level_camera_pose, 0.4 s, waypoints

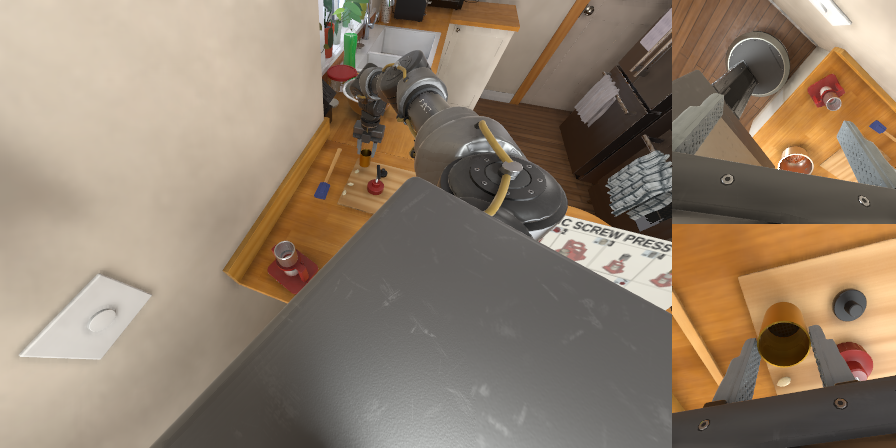R 125 616 747, 1 100 0, 94 -1 -34, 48. L -253 117 34, 0 100 0, -11 0 99, 110. Base. Head -49 57. Camera 1627, 0 84 54, 100 0 0
R531654437501600500594499466048 L437529259500600500489500599110 B500500500 E500500

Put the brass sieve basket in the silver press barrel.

R514642406501600500600499496044 L437529258500600500489500599110 E501500
